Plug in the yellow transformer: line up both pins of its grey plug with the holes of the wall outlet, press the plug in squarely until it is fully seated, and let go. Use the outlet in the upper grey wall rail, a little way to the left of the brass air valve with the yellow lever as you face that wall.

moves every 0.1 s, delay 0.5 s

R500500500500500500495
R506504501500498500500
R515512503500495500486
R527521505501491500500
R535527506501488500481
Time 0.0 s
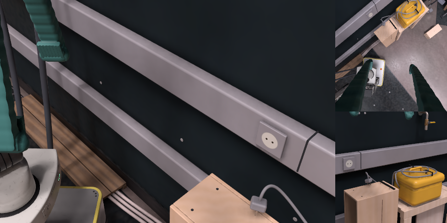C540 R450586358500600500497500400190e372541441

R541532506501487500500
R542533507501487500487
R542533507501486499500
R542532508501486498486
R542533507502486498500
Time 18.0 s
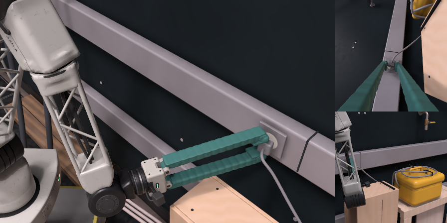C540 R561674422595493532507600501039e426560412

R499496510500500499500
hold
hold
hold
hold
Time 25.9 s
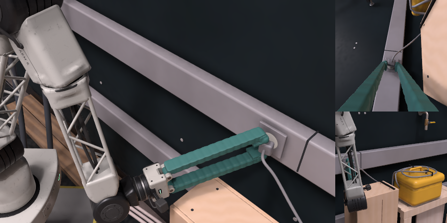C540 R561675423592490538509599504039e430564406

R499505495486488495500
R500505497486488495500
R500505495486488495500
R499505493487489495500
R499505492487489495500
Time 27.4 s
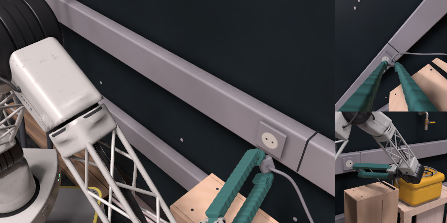C540 R559682408549521585540581457039e436575385

R499505492486488495500
R499505492486488495500
R499506492487488495500
R499505492487488495500
R499505492486488495500
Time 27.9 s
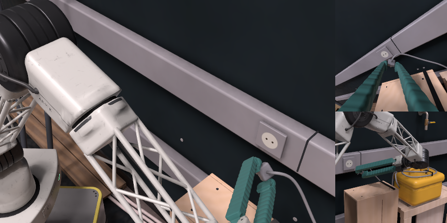C540 R558685404531539587557565450039e441579385

R499505492486488495500
R499505492486488495500
R499505492486487495500
R499505492486488495500
R500505491487489496500
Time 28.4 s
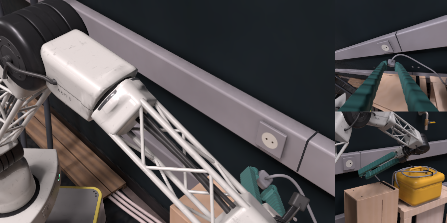C540 R557688399515560579576544452039e446580390

R500505492488490496500
R500505493489491497500
R499504494490492497500
R499504494492493497500
R499503495493494498500
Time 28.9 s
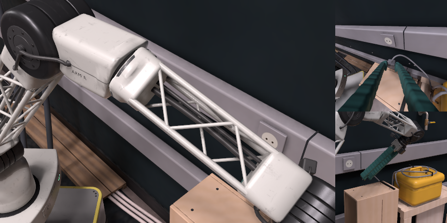C540 R557691395506575566588528461039e448578395

R500503497495496498500
R500502498496497499500
R500501498498498499500
hold
hold
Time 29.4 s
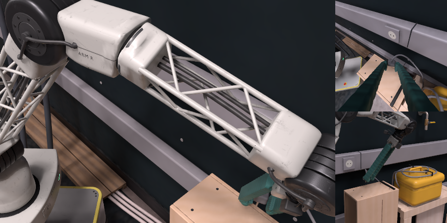C540 R557693391501586551595516472039e448575402

hold
hold
R498502497
R497505494
R497506494
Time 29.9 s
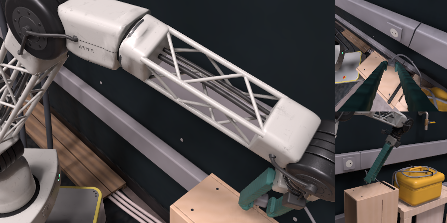C540 R557694390500589546596512476039e448574404

R498506495
R499504497
R500503499
R500502500
hold
hold
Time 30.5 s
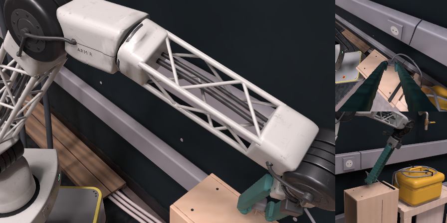C540 R556697387500588547596513476039e448575403

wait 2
R499500499
R497499498
R494499496
R494499494
R496500496
R499501500500500501515
R501501501
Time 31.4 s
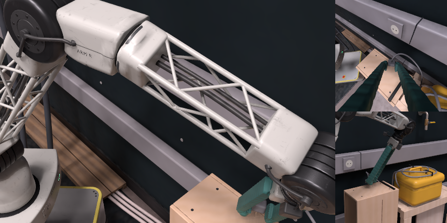C540 R555697387500588547596512476039e448575402

hold
hold
hold
hold
hold
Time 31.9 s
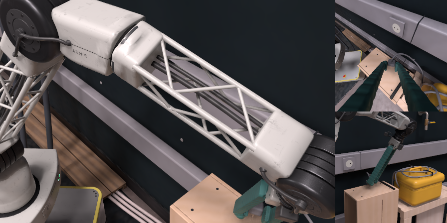C540 R553697385500588547596513476039e447574402

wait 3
R498499501500500500516
R497498500499500500521
R499491496499502500500
R501482491498506501526
R501474487497510501500
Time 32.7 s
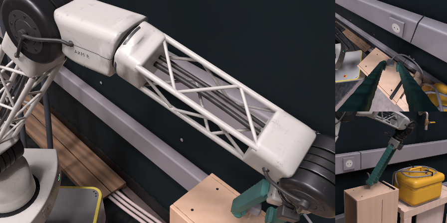C540 R554697385500589547596513476054e447575402

R501471487495513502500
R499479494495515502500
R498489503494516502500
R496492506494517502500
R496492507494518503500
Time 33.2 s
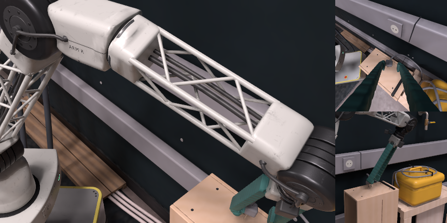C540 R553690382503590544594513468070e443572403

R496492506494518503500
R497492507493517503500
R496493506493517503500
R497493507494517502500
R496492507494517502500
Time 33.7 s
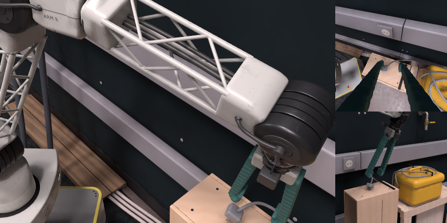C540 R552683382510594533579513440080e432563412

R496493506494518503503
R496495507494518503500
R496497507494517503500
R496498507494517503500
R497500506494517503495
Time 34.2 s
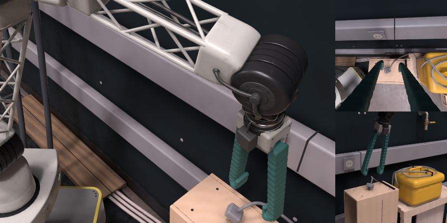C540 R551680385514597520557508419080e424557422

R496501507494517503500
R496500507494517502492
R496500507494517502500
R496500507494517503500
R496501506495516503500
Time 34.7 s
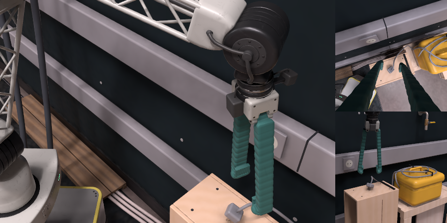C540 R548678389513599505528501404083e418552431

R497501505495514503500
R497500505496512502500
R497500504497510502497
R497500503498508501500
R499501503498506501507
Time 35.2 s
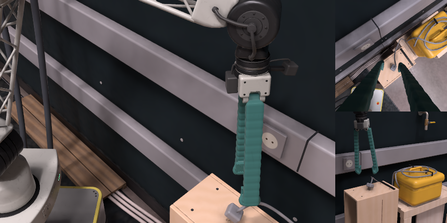C540 R546678393507599489493490401075e417551440

hold
hold
hold
hold
R500499500500501500500
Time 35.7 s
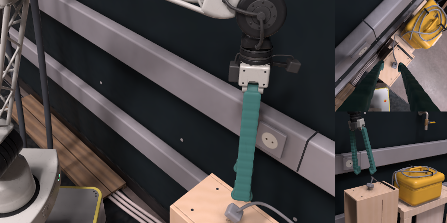C540 R545678394502599483477484404075e419552442

hold
R500500500
hold
R500500499501500500500
R497501497503502503500
R495502493506505505503
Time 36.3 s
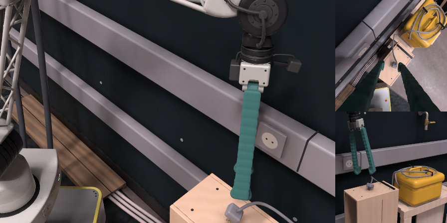C540 R545678395501598482475483405072e420552442

R493504489509508508500
R491504487511510509496
R491506487512510510500
R491507488512510510484
R496519490510508509500
R500529492507506507488
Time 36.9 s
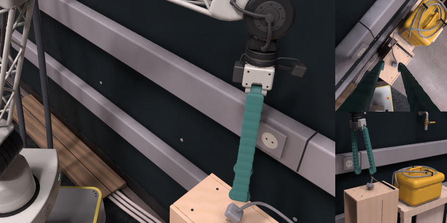C540 R543679393496599488471487405072e427555437

R502531496
R502525498501501502495
R502517500
R501514499
R500507500
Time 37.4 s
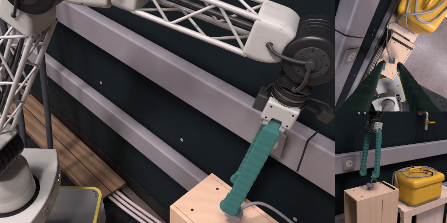C540 R540685387480598510457500410057e443566422

hold
hold
R500499500500500500460
R500500500500500500460
R500500500500500500460
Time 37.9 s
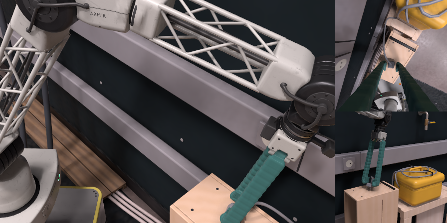C540 R541696385477597512455501411049e448569420

hold
hold
R500500500500500500460
R500500500500500500463
hold
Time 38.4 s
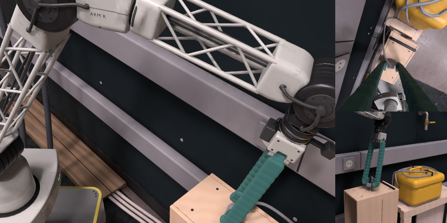C540 R541696385478597512455501411049e447569420

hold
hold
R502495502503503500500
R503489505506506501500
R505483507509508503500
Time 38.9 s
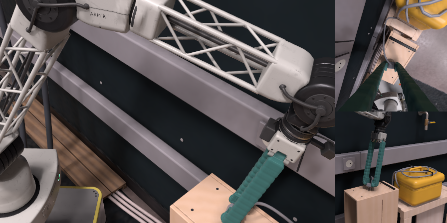C540 R541696385478597512455501411035e448569420

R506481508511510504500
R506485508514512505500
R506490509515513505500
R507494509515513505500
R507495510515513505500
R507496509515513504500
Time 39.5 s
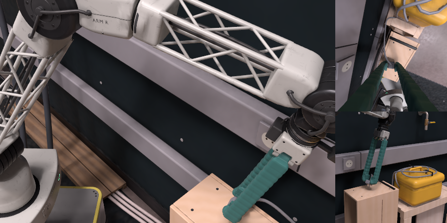C540 R543691388477595522447507415036e449571417

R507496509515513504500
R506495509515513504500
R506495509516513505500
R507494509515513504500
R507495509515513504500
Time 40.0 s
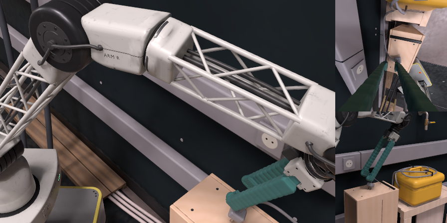C540 R546686393478584549428520433037e457581404

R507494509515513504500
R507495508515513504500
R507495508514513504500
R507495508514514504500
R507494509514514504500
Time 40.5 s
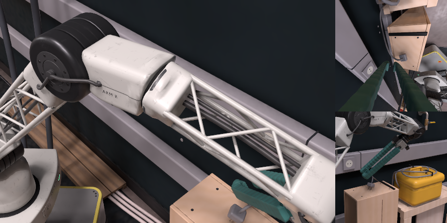C540 R550683398487565575412528461012e459589389

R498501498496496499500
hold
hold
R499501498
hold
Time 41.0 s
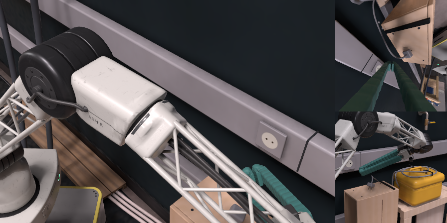C540 R553680402501546589405527487000e456590383

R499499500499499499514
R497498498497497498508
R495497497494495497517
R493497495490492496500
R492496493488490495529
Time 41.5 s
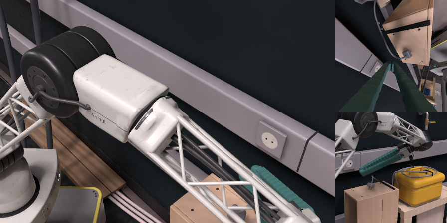C540 R553681401497551586406528480000e457591383

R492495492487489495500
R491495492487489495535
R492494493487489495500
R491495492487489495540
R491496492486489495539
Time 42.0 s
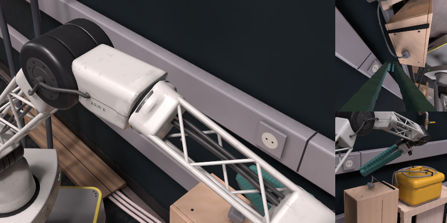C540 R550680399491562578411530466006e456587388

R492497492486489495536
R492498492486488495500
R492501492486488495523
R491501493486489495500
R491501492486489494510
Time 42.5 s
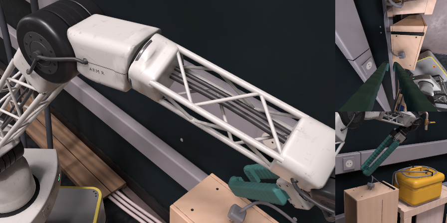C540 R546677395485577562422529445025e454582396

R492500492487489494500
R492500492487489495504
R493501493488491496500
R494499494489492496500
R496500495491493496500
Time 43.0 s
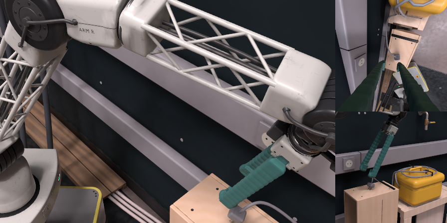C540 R541678390483592536439519423066e445570411

R497500497494496497500
R498500498497498499500
R499500500499499500505
R500500501
hold
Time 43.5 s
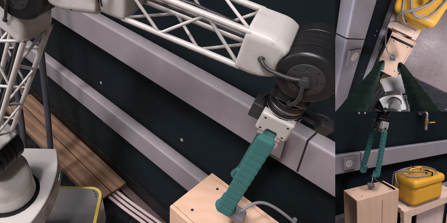C540 R538678386487598515454508411070e435561422

hold
hold
R500500500500500500497
hold
hold
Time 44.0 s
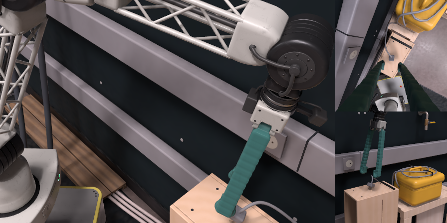C540 R537678386488598513456506410075e433560424

R503509500499500501504
R506518499498499502490
R509526499497498503489
R509527499497498503487
R508526499498499502500
R505523498499500501496
R503516499
R502512499
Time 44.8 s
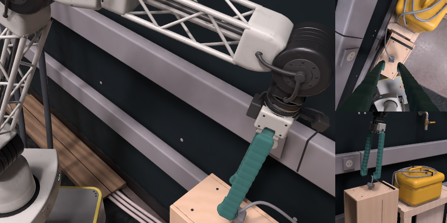C540 R539683386486598511457504410063e436562424

hold
R500501500
hold
R500500500500500500460
R500500500500500500460
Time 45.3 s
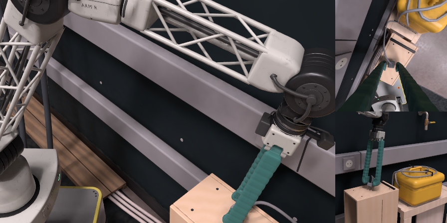C540 R542695385482598509458500409049e444566423

R500500500500500500460
R500500500500500500460
R500500500500500500460
hold
hold
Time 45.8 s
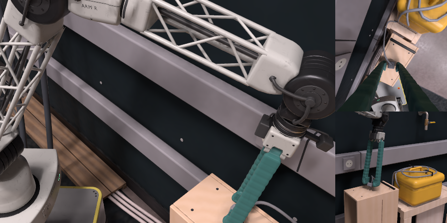C540 R542696385483598508458500409049e444566423

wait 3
R501496502502502501500
R503491504505505502500
R504485506509508503500
R505483509512510504500
R505488509514511505500
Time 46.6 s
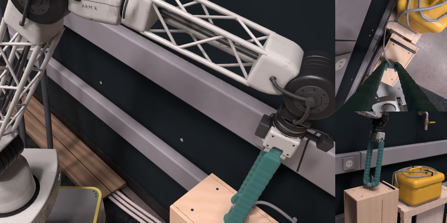C540 R542696385483598508458500409035e444566423

R506495509515512505500
R505497509515513505500
R506497509515513505500
R506498509515512504500
R506498509515512504500
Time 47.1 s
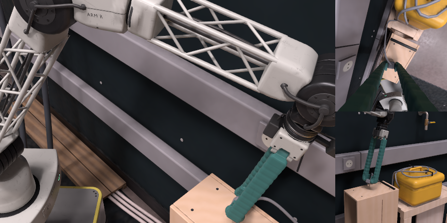C540 R544690387481596520448507415035e448570417

R505497508514512504500
R505497507512510504500
R504498506510508503500
R503499505508507502500
hold
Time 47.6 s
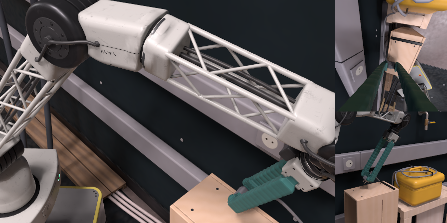C540 R547688393480584550428522434035e457582401

R500500501502502501500
hold
hold
R502498502503503501500
R503496504507506502500
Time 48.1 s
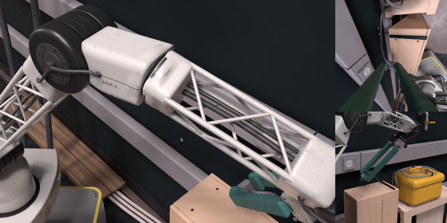C540 R549687396485573567418528451035e458586393

R505495506511509503500
R506493508513512504500
R506492508515513505500
R506492508515513504500
R507493508515513504500
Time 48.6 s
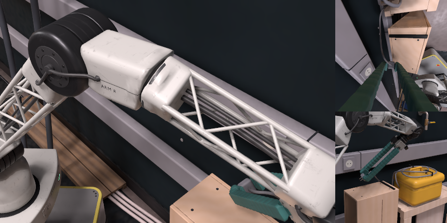C540 R550687397486572568416528453035e458587392

R507492508515513505500
R507492509514513505500
R507492508514513505500
R506492509514513505500
R507492508514513505500
